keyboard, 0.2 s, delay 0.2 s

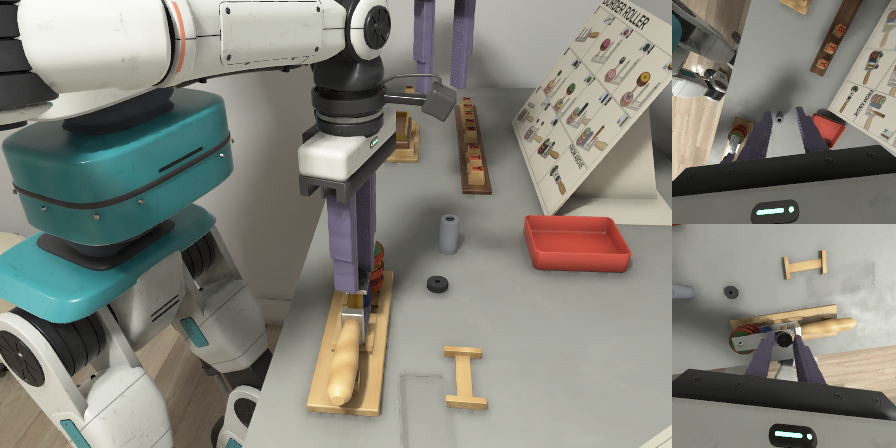R 5 361 524, 0 100 0, -43 0 -90, 33. L 132 233 777, 0 100 0, 92 0 40, 42. Base. Camera 1272, -2 50 87, 100 4 0

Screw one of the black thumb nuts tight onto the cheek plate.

R> q2 x14
